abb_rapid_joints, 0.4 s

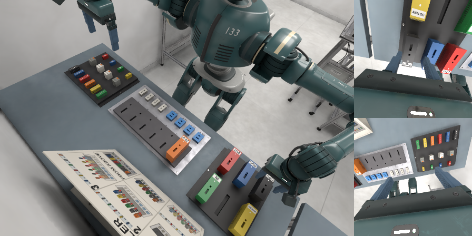R joints 108 48 -75 99 108 -115 57, 422 -229 291, 0 0 -100, 0 -100 0, 110. L joints 91 93 -90 115 -90 91 -159, 338 449 89, 0 0 -100, 0 -100 0, 56. Torso joints 380. Base. Camera 689 272 668, -46 -29 -84, -66 74 11
T_ROB_R: MoveAbsJ [108.5,47.6,-75.5,99.0,108.2,-115.1,57.1], vmax, fine, tool0;
T_ROB_R: g_MoveTo 110.0;
T_ROB_L: MoveAbsJ [90.8,93.4,-89.6,114.8,-89.5,91.2,-158.7], vmax, fine, tool0;
T_ROB_L: g_MoveTo 55.8;
Set_torso [380.3];
Set_base [0.0,0.0,0.0];

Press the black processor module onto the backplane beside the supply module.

T_ROB_L: MoveAbsJ [90.6,94.4,-89.3,114.1,-89.7,91.3,-160.3], vmax, fine, tool0;
Set_base [-0.1,0.0,0.0];
